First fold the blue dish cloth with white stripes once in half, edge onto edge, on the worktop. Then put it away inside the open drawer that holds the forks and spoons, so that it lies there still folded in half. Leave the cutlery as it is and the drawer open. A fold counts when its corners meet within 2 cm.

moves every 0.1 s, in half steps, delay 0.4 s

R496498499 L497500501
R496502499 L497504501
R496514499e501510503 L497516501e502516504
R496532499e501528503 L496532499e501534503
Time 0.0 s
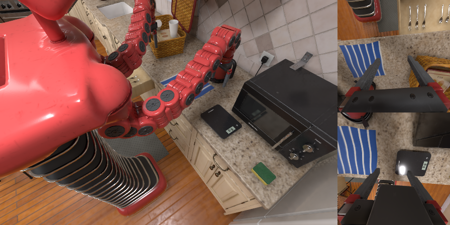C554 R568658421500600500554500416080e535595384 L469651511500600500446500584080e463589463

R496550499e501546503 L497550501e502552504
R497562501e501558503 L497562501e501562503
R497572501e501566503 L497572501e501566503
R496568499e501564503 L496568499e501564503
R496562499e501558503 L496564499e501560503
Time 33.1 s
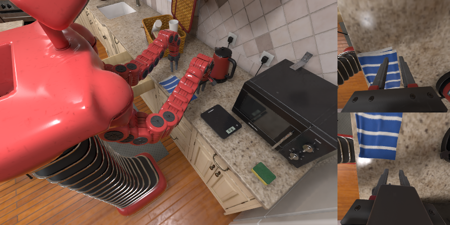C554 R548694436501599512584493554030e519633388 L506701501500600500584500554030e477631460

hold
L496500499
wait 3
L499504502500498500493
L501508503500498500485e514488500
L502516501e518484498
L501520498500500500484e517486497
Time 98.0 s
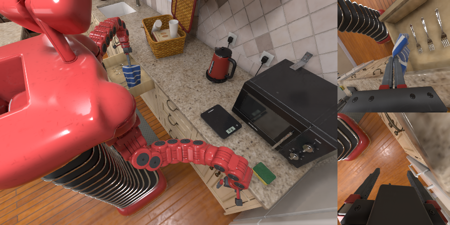C554 R570725292500600500598500479080e528663318 L417698513508591459483542589003e403615498

L494502499504482500500e481494490
L494504501504480500500e481496490
L492502505504480500500e481496490
L493504507504482500500e483498492
L493504507504484502500e485500490
L491504507506486501500e485502490
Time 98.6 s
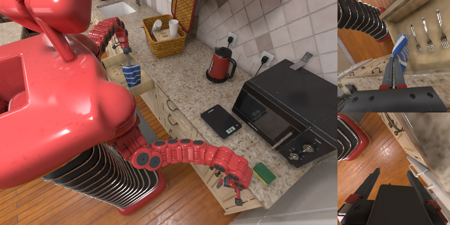C554 R570725292500600500598500479080e528663318 L417699513510591460478541588003e401614497

L491506507506488501500e487506489
L487508510506490501500e487508493
L487508513506490503500e487512493
L488508515508492503500e487514493
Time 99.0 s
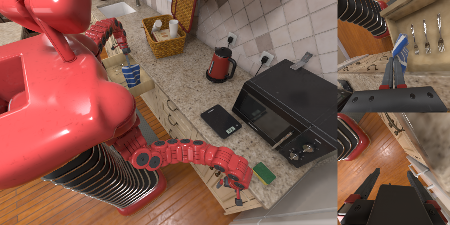C554 R570725292500600500598500479080e528663318 L416699514514592464468539586003e398613496

L488510515508492503500e487516491
L485512514508492503500e487516489
L484514516508494503500e489518493
L482512518508494503500e487518493
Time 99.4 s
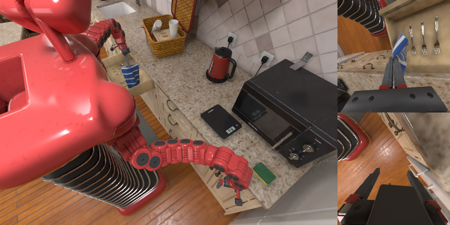C554 R570725292500600500598500479080e528663318 L415700515515593468462536585003e396615494

L482514520508494503500e490520497
L484514522509494505500e491522495
L484516522509496505500e493524495
L486518520509496505500e495524494
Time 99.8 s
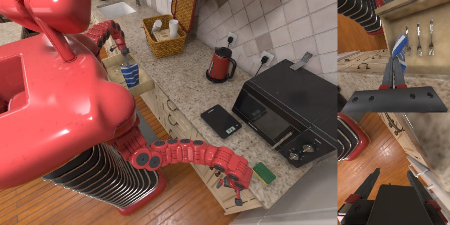C554 R570725292500600500598500479080e528663318 L413702518514595473458531585003e393617493

L486518520508496503500e496522496
L486516520508496503500e493522495
Re500502500 L484516518508494503500e494526497
Re502500500 L484516516506494503500e496526496
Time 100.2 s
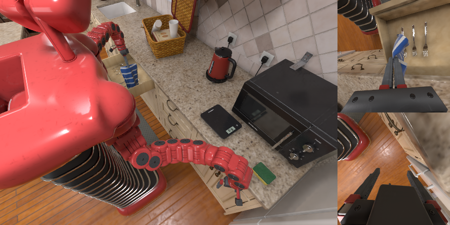C554 R570725292500600500598500479080e528663318 L411705521512597477455526585003e392621492

L483520514506496503500
L484522516506496503500
L486522518506496503500
L486522518
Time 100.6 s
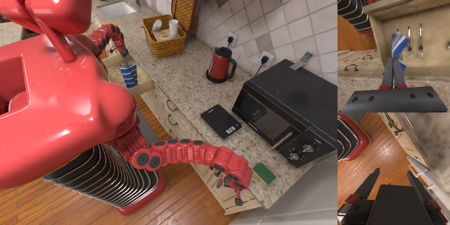C554 R570725292500600500598500479080e528663318 L409707524511598482453521585003e391625491

L488524517504496502500
L488526515506496503500
L488526515
L488524515506498503500
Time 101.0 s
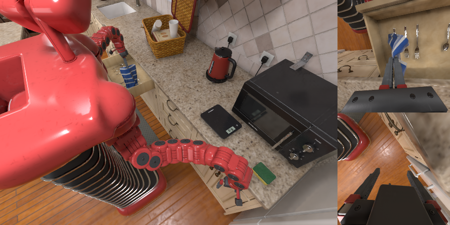C554 R570725292500600500598500479080e528663318 L406711527509599486449517585003e390628491

L488524515506498503500
L490524515506498503500
L489522513506498503500
L487520513507500505500
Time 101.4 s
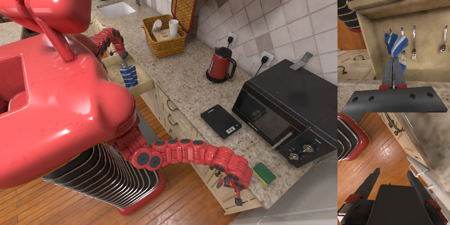C554 R570725292500600500598500479080e528663318 L405715530509599488448515584003e390630492

L487518511507500505500
L487518512507500505500
L487518513509500505500
L487520513509500505500
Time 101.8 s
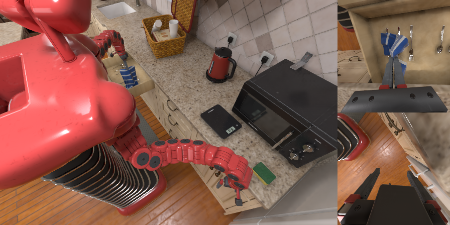C554 R570725292500600500598500479080e528663318 L403720532507599492446511584003e391632493

L485520514509500505500
L487520511509500505500
L489512509
hold
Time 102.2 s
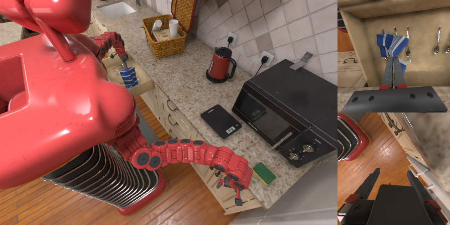C554 R570725292500600500598500479080e528663318 L402722534504600495446507584003e392633493

hold
hold
L498500500
hold
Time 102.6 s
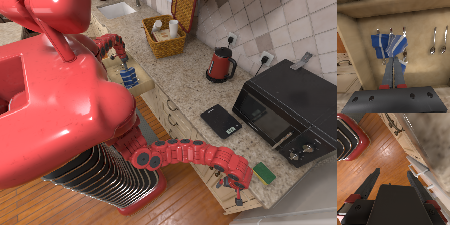C554 R570725292500600500598500479080e528663318 L400726536501600500446501584003e392634493

hold
hold
hold
hold
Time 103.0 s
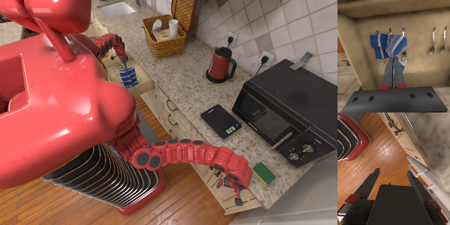C554 R570725292500600500598500479080e528663318 L400726537501600500446500584003e392634493

hold
R498500500
R498504500
R496510500e502510498 L496498500e500504500
R496514500e502518500 Le500506500
R496520500e502524500 Le500508498
R498524500e502528500 Le500508498
R498530500e502532498 Le500510498
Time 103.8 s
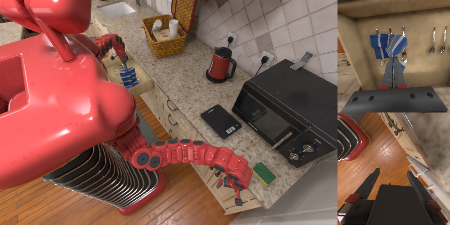C554 R570726292500600500598500479080e528663318 L400726537501600500446500584003e392634493

R498534500e502536500 Le500512496
R498538500e502542500 Le500514496
R498540500e502544500 Le500516496
R498544500e502548500 Le498518496
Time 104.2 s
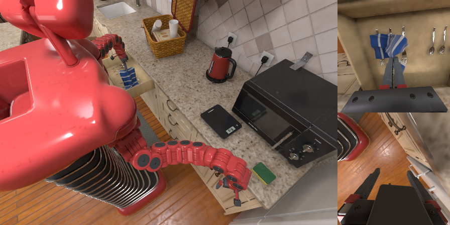C554 R570730292500600500598500479080e528667318 L399726537500600501446500584003e392635493

R498548500e500548498 L498498500e498518496
R498552502e500550500 Le498520496
R496552500e500550498 Le498520496
R496552500e500552500 Le498522496
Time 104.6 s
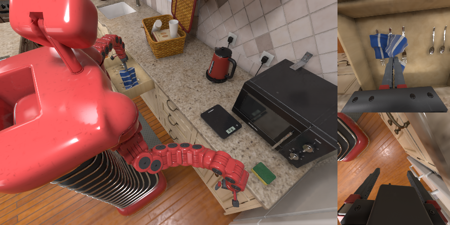C554 R570737292500600500598500479080e528674318 L399726537500600501446500584003e391637492

R496548500e500550500 Le498522496
R498548500e502552500 Le498524496
R498550500e502554500 Le498526496
R498554500e502556498 Le498528498
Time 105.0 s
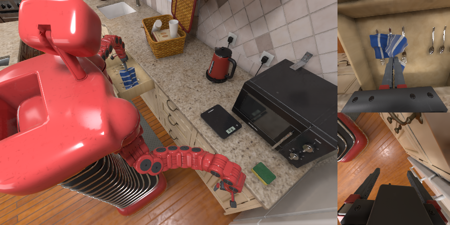C554 R570746292500600500598500479080e528682318 L400726537500600501446499584003e391640491

R498554500e502556500 Le498528498
R498548500e500550500 Le498526498
R498540500e502544500 Le500524500
R498540500e502544500 Le500526500
